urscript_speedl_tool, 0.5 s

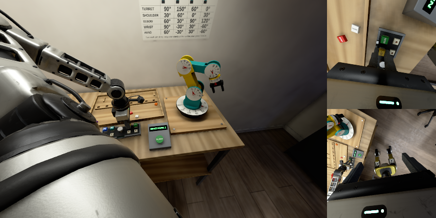R 284 -58 144, 0 100 0, 71 0 -71, 110. L -178 432 349, 0 100 0, 19 0 -98, 17. Base. Head 45 43. Camera 478, 0 68 73, 100 0 0

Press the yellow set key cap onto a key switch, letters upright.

speedl(in_tool([0.000, 0.000, 0.000, 0.00, 0.00, 0.00]), a=5) # right
rq_move(0) # right
speedl(in_tool([0.001, 0.000, 0.021, 0.00, 0.00, 0.00]), a=5) # left
rq_move(234) # left
set_base([0.000, 0.000, 0.000])
set_head([0.00, 0.00])
